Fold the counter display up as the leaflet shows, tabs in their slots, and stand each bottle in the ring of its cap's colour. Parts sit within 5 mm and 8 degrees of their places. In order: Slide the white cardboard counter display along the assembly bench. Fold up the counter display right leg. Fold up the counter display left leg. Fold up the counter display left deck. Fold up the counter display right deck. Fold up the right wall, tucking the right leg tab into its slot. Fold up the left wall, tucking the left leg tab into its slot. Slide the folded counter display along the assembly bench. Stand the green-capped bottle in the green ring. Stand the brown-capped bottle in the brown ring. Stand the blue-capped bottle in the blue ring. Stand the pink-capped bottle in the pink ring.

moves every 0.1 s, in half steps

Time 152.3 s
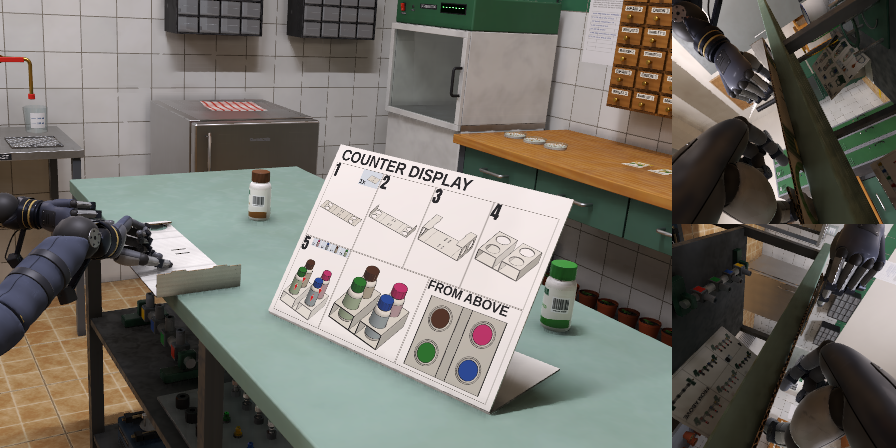C515 R424617595579539547448502586020t515522624i515571626m506543574r490540566l479539559e381612477 L390616635588510547452517586020t511478624i515428625m506457574r490460566l478461559e258600639

L502504498483500490500
L502504500t504497500
Lt505497500
Lt506498500
Rt501501501 L500500502511500507500
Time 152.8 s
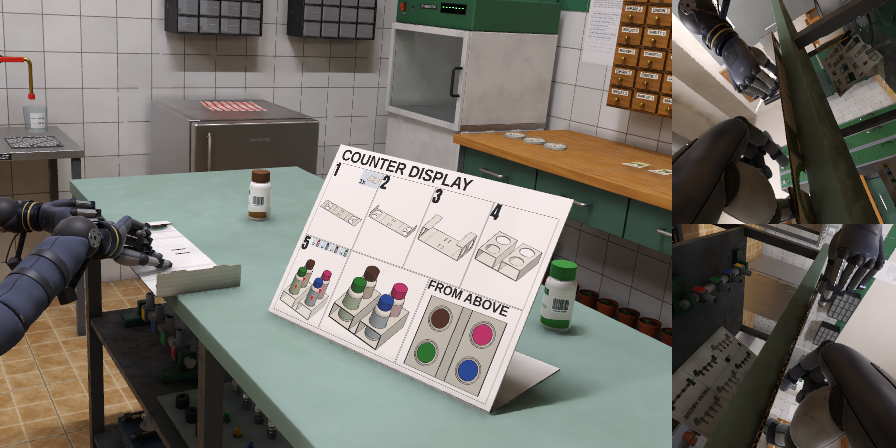C515 R424617595579539547448502585020t515522624i515571625m506543574r490540566l479539559e381612477 L390616635588510546453521586018t511476624i515429626m506457574r490460566l478461559e258602637

L497498506530500519500t507499500
Ri501500500 L497496510542500524500t506499500
L495494512544500525500t504501500
L490494517542500526500e512446564
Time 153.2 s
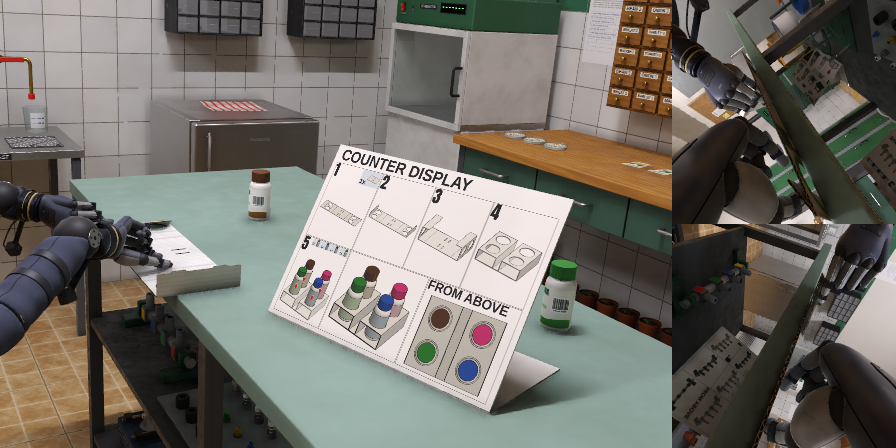C515 R424617595579539547448502586020t515523625i515571625m506543574r490540566l479539559e381612477 L389615636587510549452490587017t517475624i515429626m506457574r490460566l478461559e259593648

Rt502500500 L488494523538500526500t501502500e512440562
Ri502500500 L482498534523500514500
L475502544504500502500t499501500
L452504517490500495500t498501500
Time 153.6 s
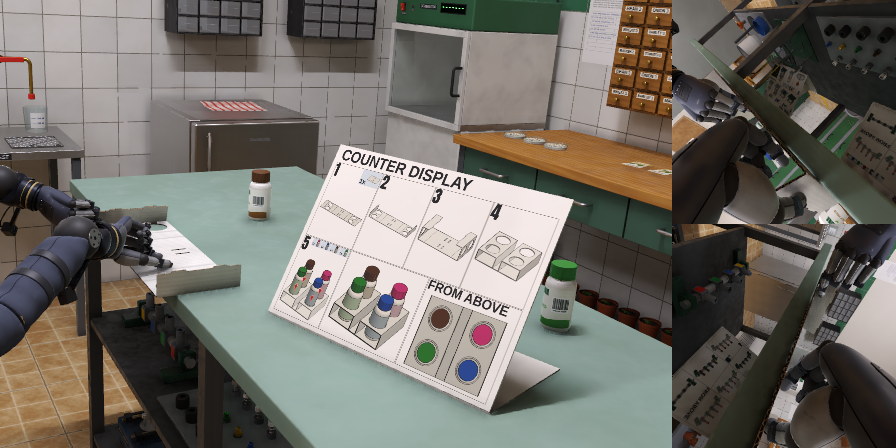C515 R424617595579539547448502586020t515523624i515571625m506543574r490540566l479539559e381613477 L385614643585511551454470583019t518477624i515429626m506457574r490460566l478461559e258583656

L432502479485500490500t497501500
L449502465473500485500
L487506473460500478500
L512510479453500473500
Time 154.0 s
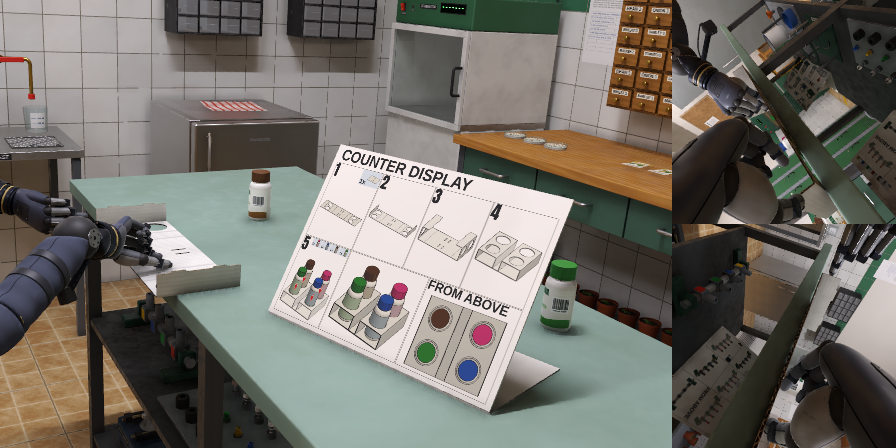C515 R424617594579539547448502586020t515523624i515572625m506543574r490540566l479539559e381613477 L375615638587512548452491587020t515477624i515429626m506457574r490460566l478461559e246587644

L516512480451500473500
Rt503500500 L516510480451500473500
L516510480451500473500
L516512480451500473500
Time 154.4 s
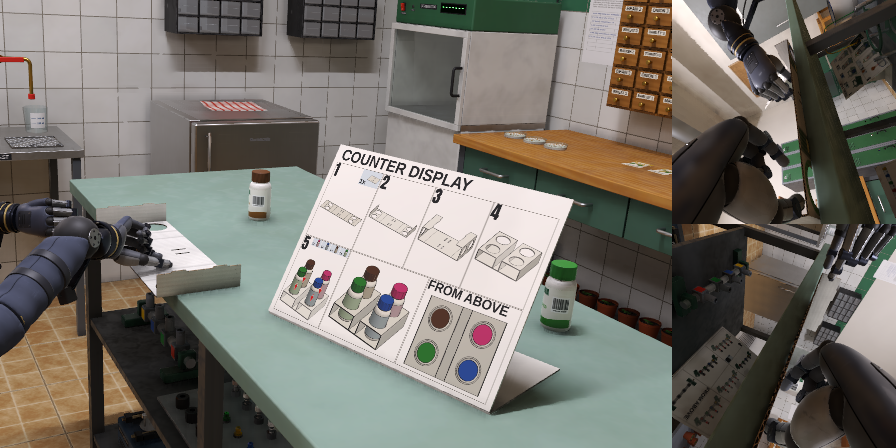C515 R424617595579539547448502586020t515523624i515571625m506543574r490540566l479539559e381613477 L378617634589511544455533583020t515477624i515429626m506457574r490460566l478461559e248599631

L516512482451500473500
L516512482451500473500
Ri502499501 L518510484453500473500
L538508504
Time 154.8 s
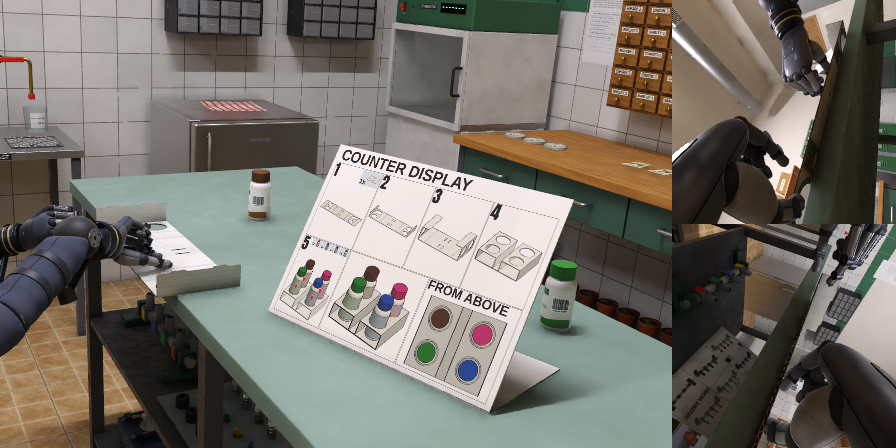C515 R424617595579539547448502585020t515523624i515571625m506543574r490540566l479539559e381613477 L382619629591508540465569564020t515477624i515429626m506457574r490460566l478461559e254608620

L562504526498500500500
L554502526525500513500
L525502509546498525500
L507498495555498530500
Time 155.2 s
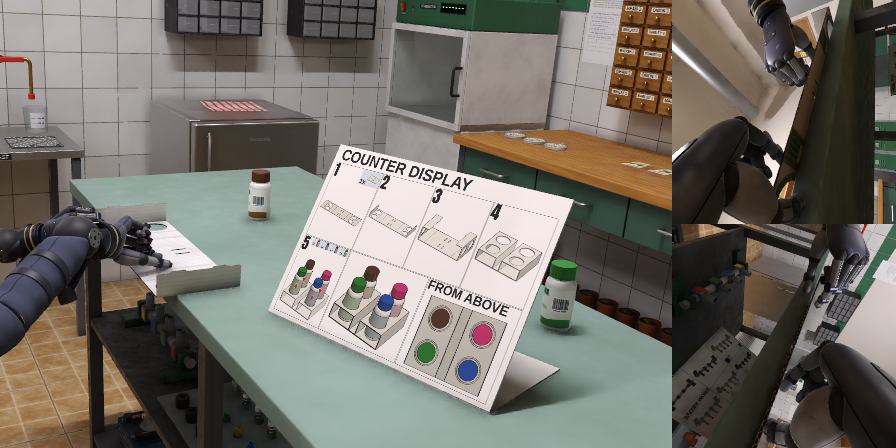C515 R424617595579539547448502585020t515522624i515570626m506543574r490540566l479539559e381613477 L391620633590509542461556573020t515477624i515429626m506457574r490460566l478461559e261610626

L503496492557498530500
L504492496557500532500
Ri503500500 L502488496557500532500
L502488496555500534500
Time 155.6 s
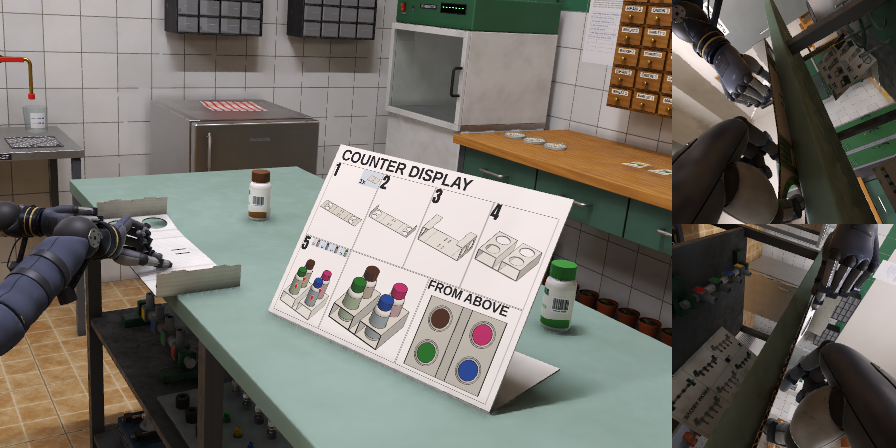C515 R424617595579539547448502585020t515522624i515571626m506543574r490540566l479539559e381612477 L392618632588510547452511587020t516478624i515429626m506457574r490460566l478461559e260603637

L505490494555500534500
Ri502500500 L507490493555500534500t498499500e544446583
L507492491555500536500e557456572
L507494489554498538500i501499500e569470555
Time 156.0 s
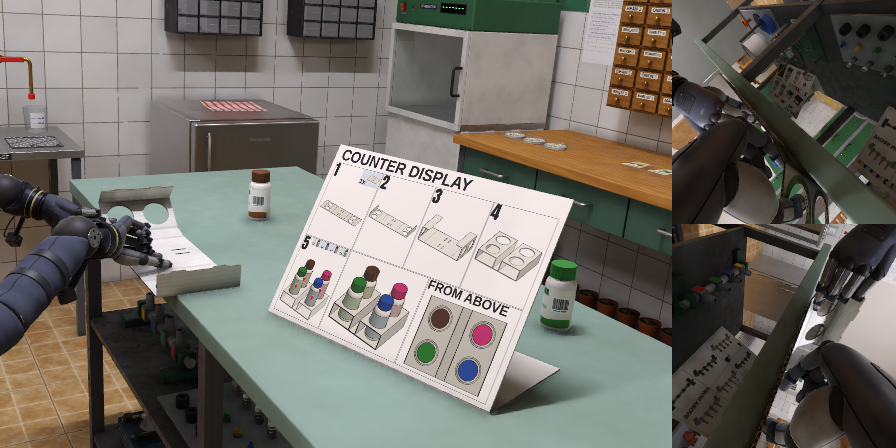C515 R424617595579539547448502586020t516522624i516571626m506543574r490540566l479539559e381613477 L392615631585510552454465582019t517478624i514431625m506457574r490460566l478461559e268592654

L510496485552498538500t497499500e577490534
Ri501501500 L515498471537498528500i501497500
L524500458517500514500t496499500
Rt501501500 L527504453488502495500i500493501
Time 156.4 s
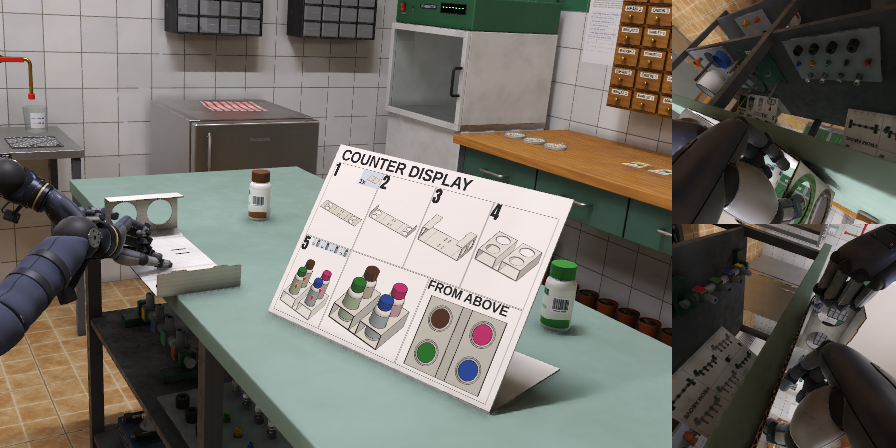C515 R424617595579539547448502586020t515522624i515571625m506543574r490540566l479539559e381613477 L395613626582511556462437568018t515478625i515434625m506457574r490460566l478461559e282594657

L525508456464502478500i500492501
L515508471466502478500i500493501
L507504487
Lt500497499i500497500
